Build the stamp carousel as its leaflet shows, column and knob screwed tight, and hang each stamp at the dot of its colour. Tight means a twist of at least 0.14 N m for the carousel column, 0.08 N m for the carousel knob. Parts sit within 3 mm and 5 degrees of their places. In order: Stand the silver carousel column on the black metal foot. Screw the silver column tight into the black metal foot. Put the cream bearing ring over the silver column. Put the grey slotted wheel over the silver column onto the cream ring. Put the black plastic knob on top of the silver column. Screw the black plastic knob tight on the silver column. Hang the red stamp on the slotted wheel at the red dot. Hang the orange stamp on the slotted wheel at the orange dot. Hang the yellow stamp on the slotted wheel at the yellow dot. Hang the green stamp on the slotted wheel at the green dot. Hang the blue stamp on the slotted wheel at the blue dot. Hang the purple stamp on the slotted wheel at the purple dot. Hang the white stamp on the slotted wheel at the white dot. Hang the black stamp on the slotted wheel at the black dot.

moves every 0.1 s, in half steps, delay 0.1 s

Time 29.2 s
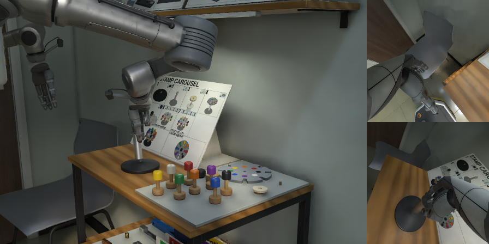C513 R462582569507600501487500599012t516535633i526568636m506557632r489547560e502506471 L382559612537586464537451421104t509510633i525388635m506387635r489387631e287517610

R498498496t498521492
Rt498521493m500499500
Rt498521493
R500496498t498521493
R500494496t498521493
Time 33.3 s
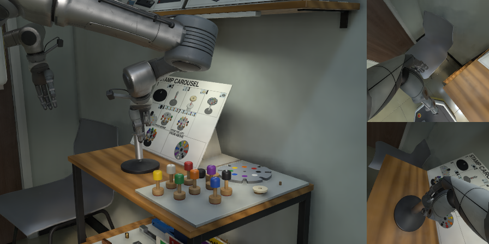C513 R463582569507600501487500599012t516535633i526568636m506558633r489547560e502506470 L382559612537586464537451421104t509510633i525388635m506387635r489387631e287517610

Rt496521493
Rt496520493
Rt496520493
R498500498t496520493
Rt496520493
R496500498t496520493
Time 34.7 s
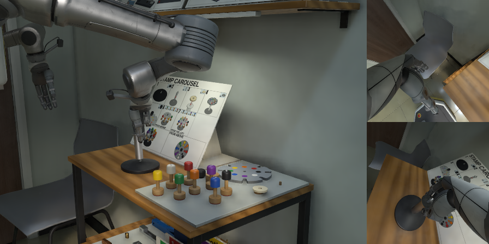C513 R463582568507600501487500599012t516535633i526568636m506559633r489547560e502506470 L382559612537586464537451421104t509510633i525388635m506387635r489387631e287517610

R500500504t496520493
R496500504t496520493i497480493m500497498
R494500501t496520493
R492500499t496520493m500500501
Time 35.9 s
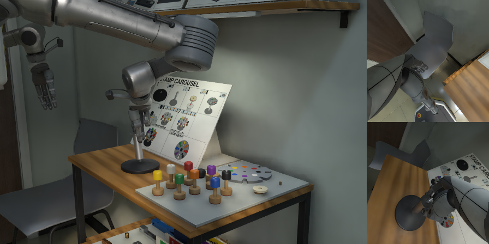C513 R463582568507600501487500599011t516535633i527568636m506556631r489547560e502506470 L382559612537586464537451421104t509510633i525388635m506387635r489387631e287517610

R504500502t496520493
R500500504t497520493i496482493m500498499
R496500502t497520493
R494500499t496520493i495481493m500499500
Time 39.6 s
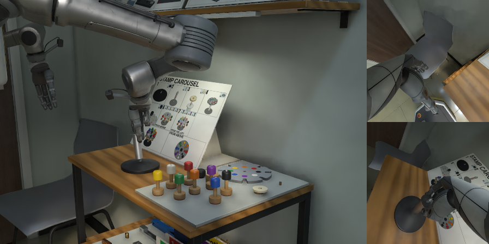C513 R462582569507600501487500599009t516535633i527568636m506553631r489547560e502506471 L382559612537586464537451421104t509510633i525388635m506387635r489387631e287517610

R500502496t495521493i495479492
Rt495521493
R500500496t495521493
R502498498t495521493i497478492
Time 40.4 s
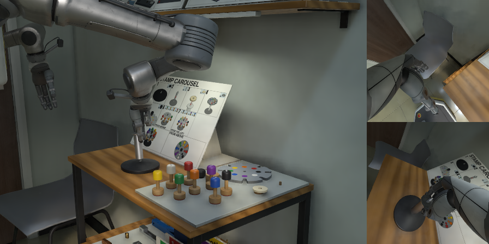C513 R463582569507600501487500599009t516535634i527567636m506553631r489547560e502506471 L382559612537586464537451421104t509510633i525388635m506387635r489387631e287517610

R496500500t494521493
R498502498t494521493
R498502498t495521493m500501500
Rt495521493
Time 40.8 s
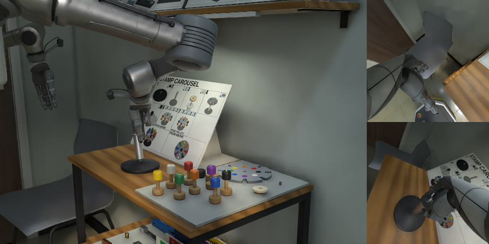C513 R463582569507600501487500599009t516535634i527567636m506553631r489547560e502506471 L382559612537586464537451421104t509510633i525388635m506387635r489387631e287517610

R500500496t495521493
R501498494t495521493
R501498494t495521493
R498496496t495521493
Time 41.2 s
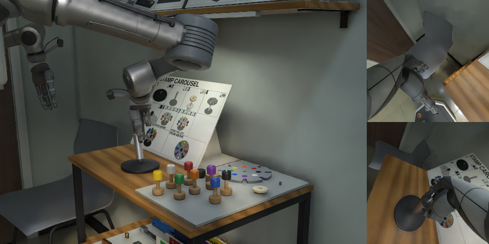C513 R463582569507600501487500599010t516535634i527567636m506554631r489547560e502506471 L382559612537586464537451421104t509510633i525388635m506387635r489387631e287517610

R497496494t495521493
Rt495521493
R500500496t495521493
R500502498t495521493
R500502498t495521493
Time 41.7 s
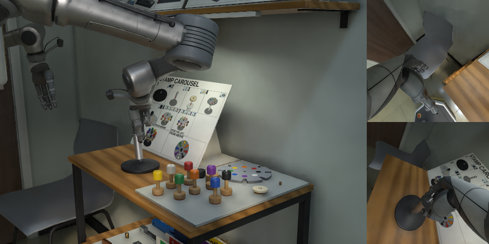C513 R463582568507600501487500599010t516535634i527567636m506554631r489547560e502506470 L382559612537586464537451421104t509510633i525388635m506387635r489387631e287517610

R500504498t495521493
R500502498t495521493
R498500496t495521493
R496498496t495521493
Rt495521493
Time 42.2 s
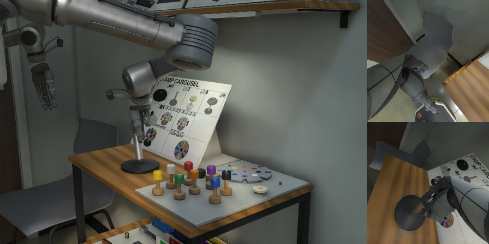C513 R463582568507600501487500599010t516535634i527567636m506554631r489547560e502506470 L382559612537586464537451421104t509510633i525388635m506387635r489387631e287517610

R496496498t495521493
R496496500t495521493
R496500498t496521493i496480492m500499499
Rt496521493
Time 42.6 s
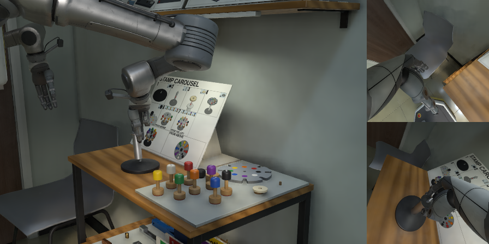C513 R462582569507600501487500599010t516535634i527567636m506554631r489547560e502506471 L382559612537586464537451421104t509510633i525388635m506387635r489387631e287517610

R498502496t496521493m500499500
R500502496t496521493m500500501
R502502496t496521493
R502502498t496521493
R500498500t497521493i496480493m500499499
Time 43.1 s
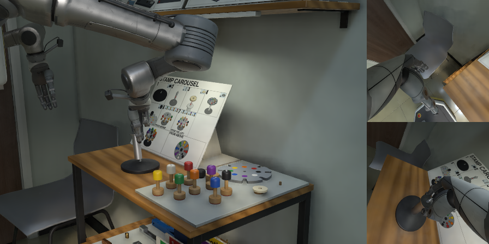C513 R462583568507600501487500599009t516535634i527567636m506553631r489547560e502506470 L382559612537586464537451421104t509510633i525388635m506387635r489387631e287517610

Rt497521493
R498498498t497521493
R498496500t497521493
Rt497521493
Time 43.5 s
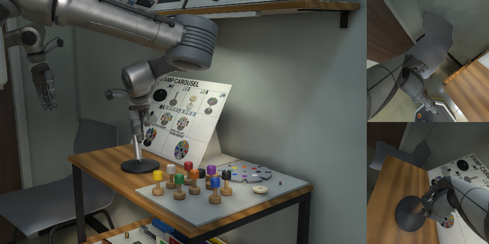C513 R462582569507600501487500599009t516535634i527567636m507553630r489547560e502506471 L382559612537586464537451421104t509510633i525388635m506387635r489387631e287517610

R498500500t497521493
Rt497521493
R500502496t497521493
Rt497521493
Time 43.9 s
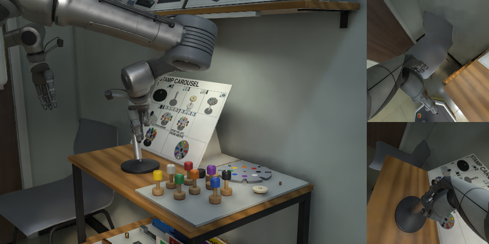C513 R462582569507600501487500599009t516535634i527567636m506553630r489547560e502506471 L382559612537586464537451421104t509510633i525388635m506387635r489387631e287517610

Rt497521493
Rt497521493
R502498498t497521493
R504498500t497521493
R502498498t497521493
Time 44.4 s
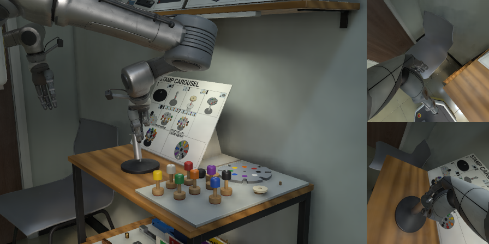C513 R462582569507600501487500599009t516535634i527567636m506553630r489547560e502506471 L382559612537586464537451421104t509510633i525388635m506387635r489387631e287517610

R500496498t497521493
Rt498521493i495480492
R498498500t498521493
R498500500t498521493
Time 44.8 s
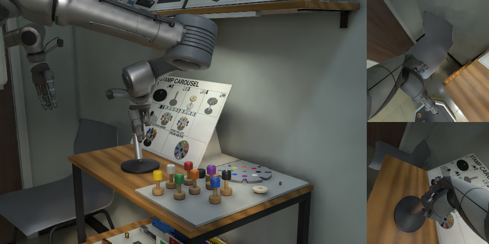C513 R463582570507600501487500599009t516535634i527567636m506553630r489547560e502506471 L382559612537586464537451421104t509510633i525388635m506387635r489387631e287517610

R500502498t497521493i496479492m500501501
R500502496t497521493
Rt497521493
Rt497521493
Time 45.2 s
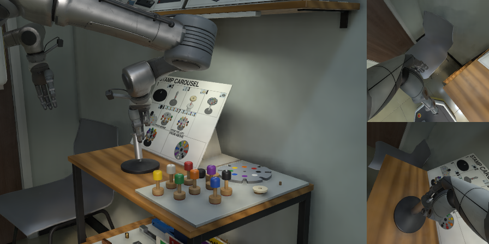C513 R462583570507600501487500599009t516535634i525567636m506553631r489547560e502506472 L382559612537586464537451421104t509510633i525388635m506387635r489387631e287517610

R502498496t497521493
Rt497521493m500500499
R502498496t496521493
R502496496t496521493
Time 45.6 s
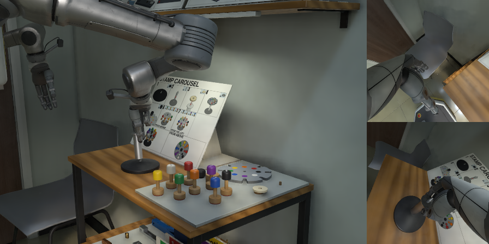C513 R463582570507600501487500599009t516535634i525567636m506553631r489547560e502506471 L382559612537586464537451421104t509510633i525388635m506387635r489387631e287517610

R502496496t496521493
R500498496t496521493
R498502496t496521493
Rt496521493m500500501
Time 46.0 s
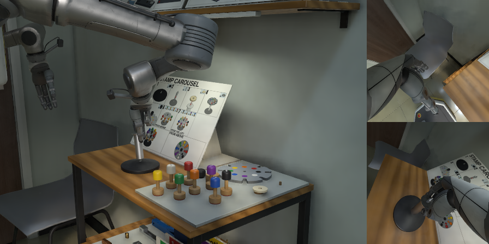C513 R463582569507600501487500599009t516535634i525567636m506553630r489547560e502505471 L382559612537586464537451421104t509510633i525388635m506387635r489387631e287517610

R498504498t496521493
R498502498t496521493
R500500496t496521493
R500498496t496521493
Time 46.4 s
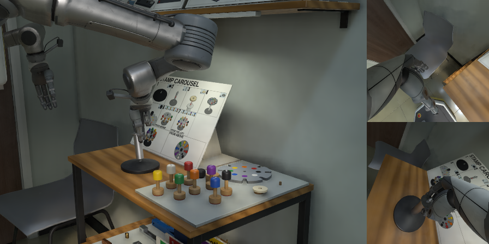C513 R463582569507600501487500599009t516535634i525567636m506553631r489547560e502506471 L382559612537586464537451421104t509510633i525388635m506387635r489387631e287517610

R500500498t496521493m500500499
Rt496521493
R498502496t496521493
Rt496521493
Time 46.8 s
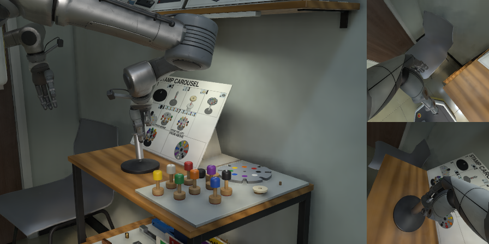C513 R463582569507600501487500599009t516535634i525567636m506553630r489547560e502505471 L382559612537586464537451421104t509510633i525388635m506387635r489387631e287517610

R500502496t496521493
R503500494t496521493
Rt496521493
R501498494t496521493
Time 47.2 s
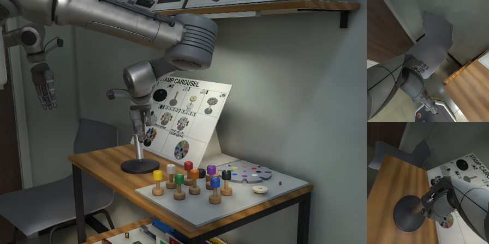C513 R463582569507600501487500599009t516535634i525567636m506553630r489547560e502505471 L382559612537586464537451421104t509510633i525388635m506387635r489387631e287517610

R499496492t496521493
Rt496521493
R498496496t496521493
R496494496t496521493
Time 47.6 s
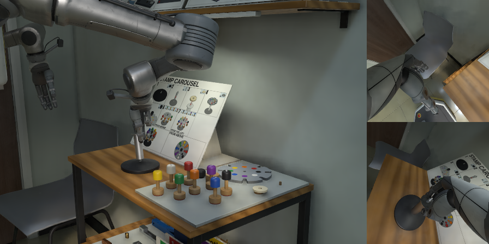C513 R463582568507600501487500599009t516535634i525567636m506553630r489547560e502505470 L382559612537586464537451421104t509510633i525388635m506387635r489387631e287517610

R496496496t496521493
Rt496521493
R500502498t495521493
R500502498t495521493
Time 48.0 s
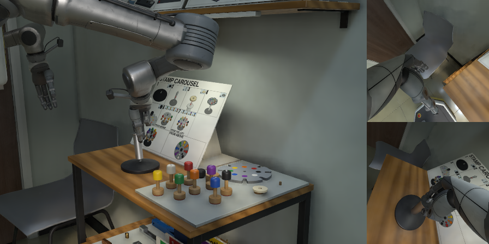C513 R463582568507600501487500599009t516535634i525567636m506553630r489547560e502505470 L382559612537586464537451421104t509510633i525388635m506387635r489387631e287517610

R500502496t495521493
R500504498t495521493
Rt495521493
R500500498t495521493
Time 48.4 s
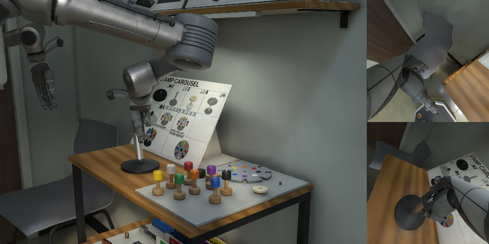C513 R463582568507600501487500599009t516535634i525567636m506553630r489547560e502505470 L382559612537586464537451421104t509510633i525388635m506387635r489387631e287517610

R498498496t495521493
R496500496t495521493
R496498496t495521493m500500501
R496496498t495521493
R496496498t495521493
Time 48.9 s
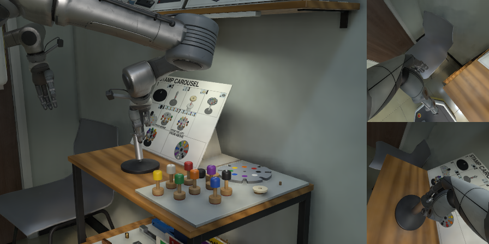C513 R463582568507600501487500599009t516535634i525567636m506553630r489547560e502505470 L382559612537586464537451421104t509510633i525388635m506387635r489387631e287517610

R496496498t495521493
R496494498t495521493m500499499
R496496498t495521493
R498500498t495521493
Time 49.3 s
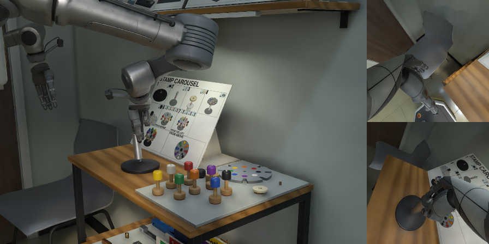C513 R462582568507600501487500599009t516535634i525567636m506553630r489547560e502505470 L382559612537586464537451421104t509510633i525388635m506387635r489387631e287517610

R498502496t495521493
R500502496t495521493
R500502496t495521493
R500504496t495521493
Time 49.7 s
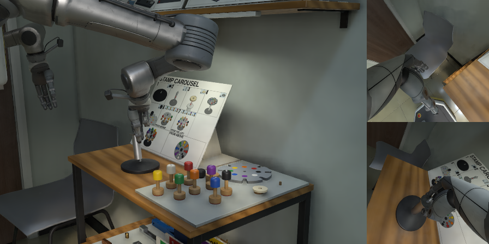C513 R462582568507600501487500599009t516535634i525567636m506552630r489547560e502506470 L382559612537586464537451421104t509510633i525388635m506387635r489387631e287517610

Rt495521493
R500500498t495521493m500501500
R500498500t495521493
R498500500t495521493
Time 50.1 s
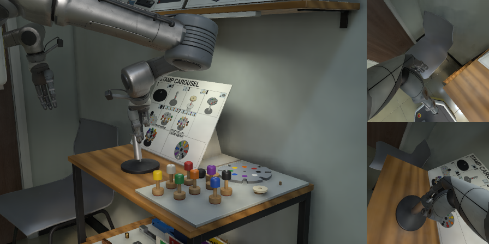C513 R462582568507600501487500599009t516535634i525567636m506552630r489547560e502506470 L382559612537586464537451421104t509510633i525388635m506387635r489387631e287517610

R498498498t495521493
R498496500t495521493
Rt495521493
R496496500t495521493
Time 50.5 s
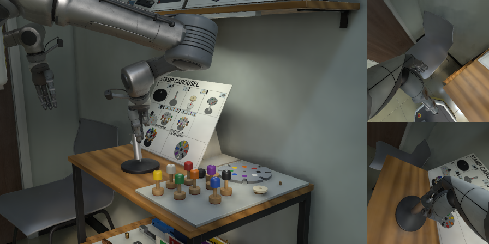C513 R462582569507600501487500599009t516535634i525567636m506553630r489547560e502506471 L382559612537586464537451421104t509510633i525388635m506387635r489387631e287517610

R496494500t495521493
R498496500t495521493i498480493
R500500498t495521493
R500502498t495521493
